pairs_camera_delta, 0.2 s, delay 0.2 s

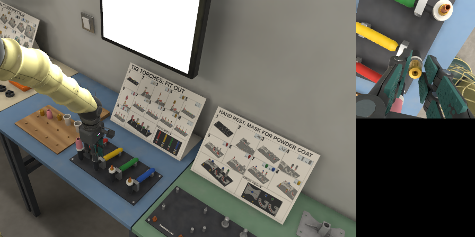R -323 136 1205, -9 75 65, -45 55 -70, 23. Base. Camera 1026, 10 -76 -64

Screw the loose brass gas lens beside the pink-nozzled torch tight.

position x=-2 y=-1 z=-1 rotation rx=+2.7 ry=-21.4 rz=-18.3 | base forward=+0 left=+0 turn_left=+0.0
